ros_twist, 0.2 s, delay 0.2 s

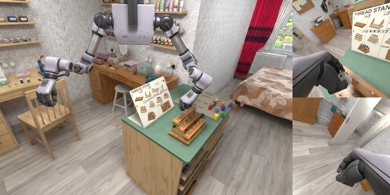R 529 -410 1057, 0 0 -100, 99 -14 0, 3, tips 15 37 125, 21 56 125, 5 55 125, -12 57 122, -30 57 109. L 364 367 956, -18 9 -98, -37 92 15, 22, tips 15 -28 124, 22 -65 126, 5 -65 125, -12 -42 60, -27 -39 54. Base. Camera 1219 130 1510, -87 -3 -49, -4 100 2

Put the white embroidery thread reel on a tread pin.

right_twist: {linear: {x: 0.000, y: 0.000, z: 0.000}, angular: {x: 0.00, y: 0.00, z: 0.00}}
right_gripper: {position: 0.004}
right_thumb: {thumb_x: 0.000, thumb_y: 0.000, thumb_z: 0.000}
right_index: {index_x: 0.000, index_y: 0.000, index_z: 0.000}
right_middle: {middle_x: 0.000, middle_y: 0.000, middle_z: 0.000}
right_ring: {ring_x: 0.000, ring_y: 0.000, ring_z: 0.000}
right_little: {little_x: 0.000, little_y: 0.000, little_z: 0.000}
left_twist: {linear: {x: 0.006, y: -0.036, z: 0.007}, angular: {x: -0.20, y: -0.20, z: -0.65}}
left_gripper: {position: 0.007}
left_thumb: {thumb_x: 0.000, thumb_y: 0.005, thumb_z: 0.004}
left_index: {index_x: 0.000, index_y: -0.006, index_z: 0.003}
left_middle: {middle_x: 0.000, middle_y: -0.006, middle_z: -0.003}
left_ring: {ring_x: 0.000, ring_y: 0.000, ring_z: 0.006}
left_little: {little_x: 0.000, little_y: 0.001, little_z: 0.007}
cmd_vel: {linear: {x: 0.000, y: 0.000}, angular: {z: 0.00}}
